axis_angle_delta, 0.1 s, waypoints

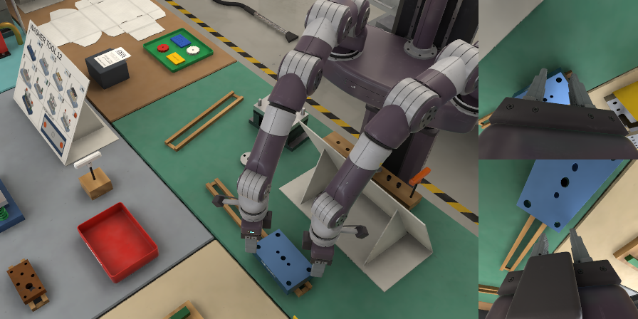R 581 -124 921, 0 0 -100, 88 48 0, 44. L 541 46 919, 1 0 -100, 88 48 0, 44. Base. Camera 1153 242 1974, -55 -39 -74, -58 81 0

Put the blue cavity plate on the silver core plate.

right position: 0.4 0.3 -1.4; rotation: 0.29 -0.02 -0.96 0.4
left position: 0.2 0.3 -1.1
base: 0.1 0.1 0.0
